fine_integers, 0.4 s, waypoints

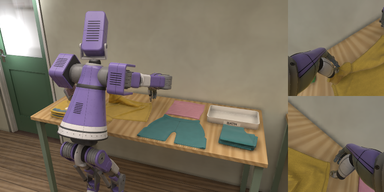R 627 -152 58, 0 -1 -100, 99 14 0, 31, tips 15 24 124, 21 70 125, 4 71 125, -12 71 122. L 528 131 108, 0 0 -100, -99 -14 0, 0, tips 16 -48 121, 23 -58 126, 3 -53 125, -12 -49 122. Base. Camera -1120 -778 879, 85 34 -39, 36 -93 -1
62703,-15179,5816,20575,23673,-73,3130,1508,2407,12447,2099,7006,12517,366,7069,12506,-1239,7089,12156,52810,13101,10824,23711,-20594,-77,0,1587,-4758,12135,2259,-5831,12624,294,-5336,12460,-1221,-4892,12168,0,0,0

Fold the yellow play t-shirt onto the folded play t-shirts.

62734,-14441,5731,20034,24124,-79,3150,1506,2372,12452,2104,7061,12524,361,7100,12533,-1243,7155,12161,52808,13108,10823,23710,-20594,-78,0,2085,-8016,10043,1923,-3066,11272,470,-4189,11819,-1222,-4885,12168,0,3,0
